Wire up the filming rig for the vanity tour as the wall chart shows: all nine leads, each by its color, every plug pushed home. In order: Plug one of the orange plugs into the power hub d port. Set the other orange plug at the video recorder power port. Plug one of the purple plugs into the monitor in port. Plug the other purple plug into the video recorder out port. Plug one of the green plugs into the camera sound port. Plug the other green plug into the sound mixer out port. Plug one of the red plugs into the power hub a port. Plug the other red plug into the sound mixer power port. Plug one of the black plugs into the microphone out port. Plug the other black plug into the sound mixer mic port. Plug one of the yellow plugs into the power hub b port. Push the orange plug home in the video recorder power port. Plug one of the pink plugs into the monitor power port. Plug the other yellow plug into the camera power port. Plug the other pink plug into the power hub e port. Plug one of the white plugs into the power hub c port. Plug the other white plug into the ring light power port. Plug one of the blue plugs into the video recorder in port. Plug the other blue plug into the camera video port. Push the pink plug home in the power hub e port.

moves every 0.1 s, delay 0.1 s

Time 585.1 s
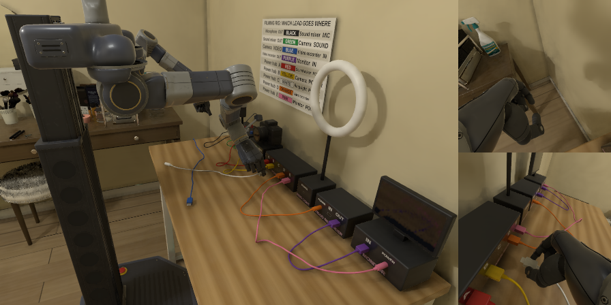C525 R531631490534593512534500406006t517531624i516560625m507545562r490543556l478542551e505540448 L473617624531595511538499407009t517470607i517435608m507457574r490460566l479461560e404523591

R506500502
hold
R499500499
hold
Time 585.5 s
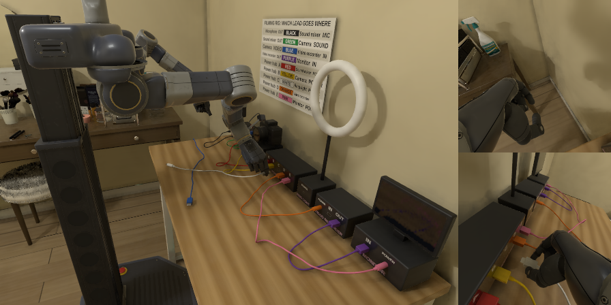C525 R533631491534593513535500406006t516531624i516560625m507545562r490543556l478542551e505541448 L473617624531595511538499407009t517470607i517435608m507457574r490460566l479461560e404523591

hold
R504499500500498500500
R509498501500497500500
R512498502
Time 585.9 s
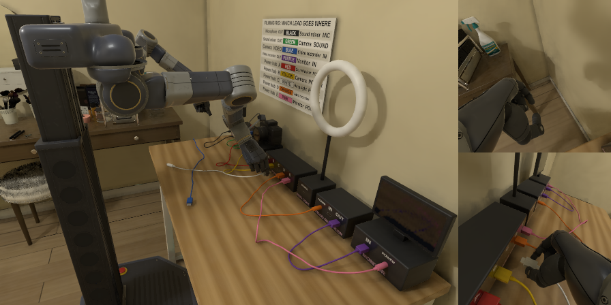C525 R535631491533593513537500407006t516531624i516560625m507545562r490543556l478542551e505541448 L473617624531595511538499407009t517470607i517435608m507457574r490460566l479461560e404523591

R512499504
R510499504
R508499503
R505499501
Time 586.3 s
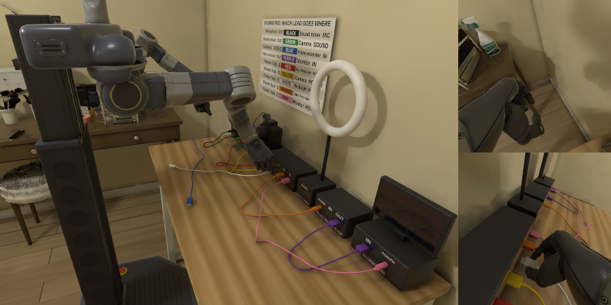C525 R540631493533593513537500407006t516531624i516560625m507545562r490543556l478542551e504542449 L473617625531595511538499407009t517470607i517435608m507457574r490460566l479461560e404523591

hold
hold
hold
hold
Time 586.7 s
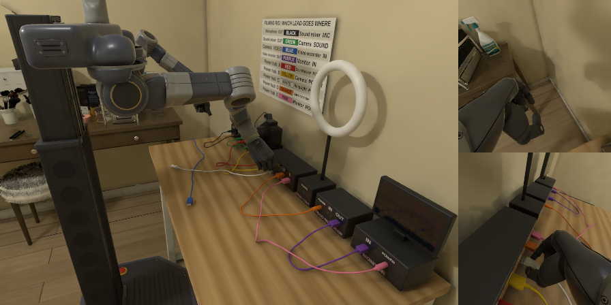C525 R540631493533593513537500407006t516531624i516560625m507545562r490543556l478542551e504542449 L473617624531595511538499407009t517470607i517435608m507457574r490460566l479461560e404523591

R500499499
R501498500
R502498500
R502499500
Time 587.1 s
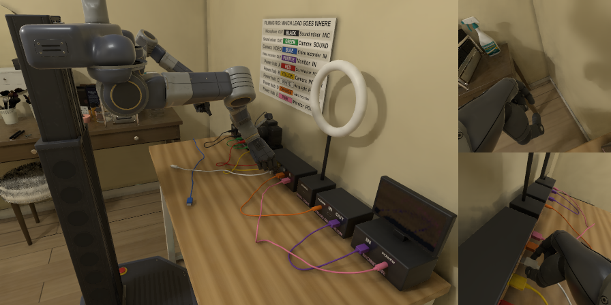C525 R541630493533593513537500407006t516531624i516560625m507545562r490543556l478542551e504542449 L473617624531595511538499407009t517470607i517435608m507457574r490460566l479461560e404523591

R502500499
R502499499
R503499500
Rt502516495i503484494
